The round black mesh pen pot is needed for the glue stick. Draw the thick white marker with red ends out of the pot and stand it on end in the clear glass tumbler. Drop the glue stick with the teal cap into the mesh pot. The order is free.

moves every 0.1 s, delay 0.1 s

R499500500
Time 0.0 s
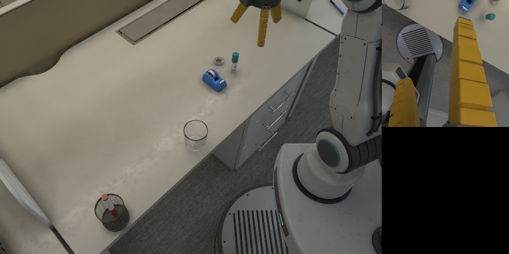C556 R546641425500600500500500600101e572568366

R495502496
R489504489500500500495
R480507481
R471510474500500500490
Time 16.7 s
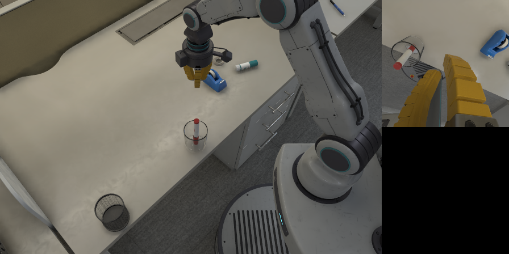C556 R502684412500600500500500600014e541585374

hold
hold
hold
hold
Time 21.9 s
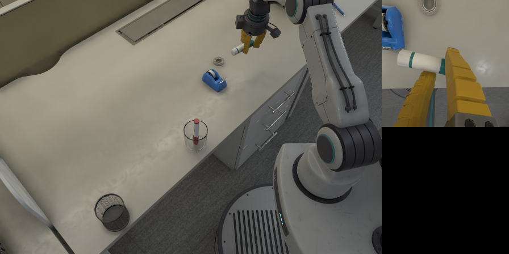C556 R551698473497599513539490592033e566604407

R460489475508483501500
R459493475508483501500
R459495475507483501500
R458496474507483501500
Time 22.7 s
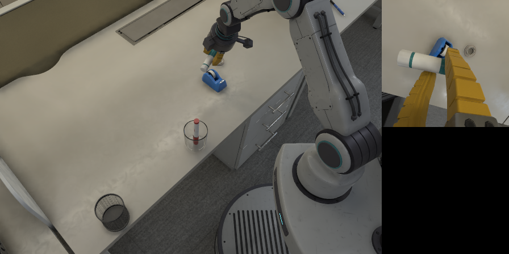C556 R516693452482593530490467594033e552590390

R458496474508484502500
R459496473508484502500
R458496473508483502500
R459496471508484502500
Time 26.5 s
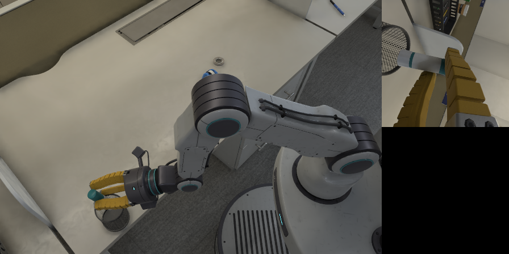C556 R441688325405531493477418448033e512604330

hold
R499507502
R499515502
R499519502500500501500
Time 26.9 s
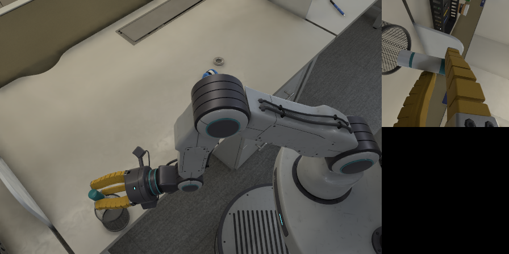C556 R441690325405531493477418448033e510607330

R500519501
R500515501
R501510501500500500514
R501506501500500499513
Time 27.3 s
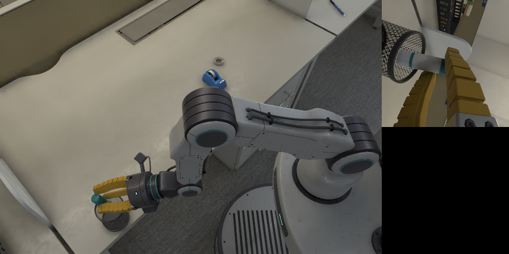C556 R441698325405530493478418448033e507614330

hold
hold
hold
hold
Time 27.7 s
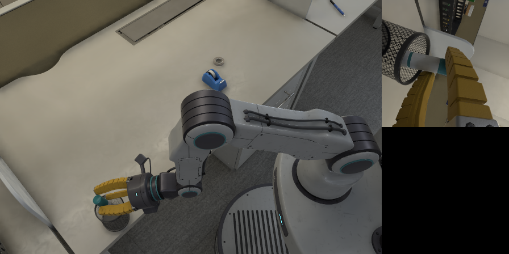C556 R441699325405531493477418448043e507614330

hold
hold
hold
hold
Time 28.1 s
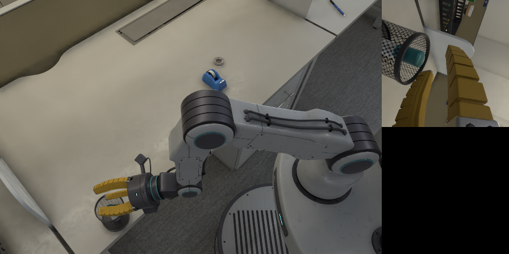C556 R441699325405531493477418448043e507614330

hold
R500492501500500500503
R500484501
R501474501
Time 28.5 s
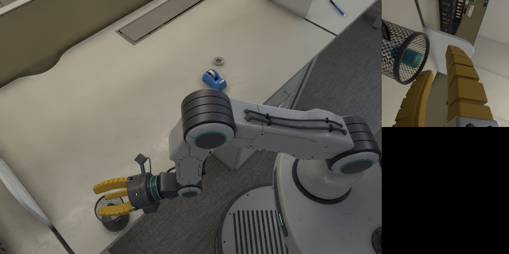C556 R441696325405531493477418448043e509611330

R501468500500500500506
R500465500
R500467501
R500474501
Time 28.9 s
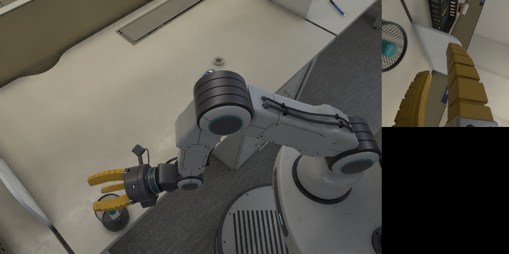C556 R441683325405531493477418448050e516598331

R500482501
R500491500
hold
hold
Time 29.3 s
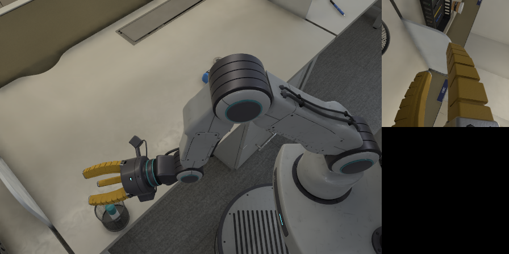C556 R441676325405531493477418448050e519594331

hold
R500500501
hold
hold
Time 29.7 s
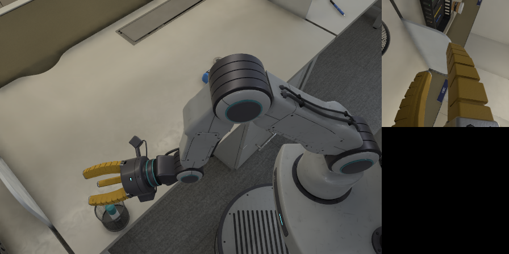C556 R441676325405531493477418448050e519594331

hold
hold
hold
hold
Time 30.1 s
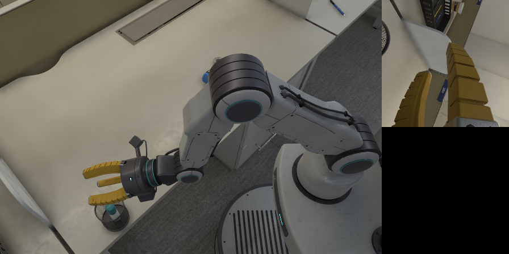C556 R441676325405531493477418448050e519594331

done
